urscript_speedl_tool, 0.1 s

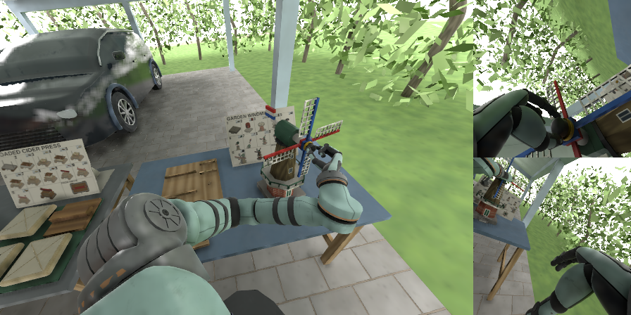R 500 426 -224, -8 91 40, 41 -34 85, 75, tips 13 -4 105, 18 83 105, 4 83 105. L 208 313 384, -39 1 92, -89 26 -38, 8, tips 4 -24 104, 20 -53 106, 6 -37 58. Base. Head 48 36. Camera 667, -6 65 76, 100 9 0

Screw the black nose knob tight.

speedl(in_tool([0.000, 0.000, 0.000, 0.00, 0.00, 0.00]), a=5) # right
rq_move(17) # right
set_thumb([0.000, 0.000, 0.000]) # right
set_index([0.000, 0.000, 0.000]) # right
set_middle([0.000, 0.000, 0.000]) # right
speedl(in_tool([0.000, 0.000, 0.000, 0.00, 0.00, 0.00]), a=5) # left
rq_move(255) # left
set_thumb([-0.009, -0.013, 0.010]) # left
set_index([0.000, 0.000, 0.000]) # left
set_middle([0.000, 0.000, 0.000]) # left
set_base([0.000, 0.000, 0.00])
set_head([0.00, 0.00])
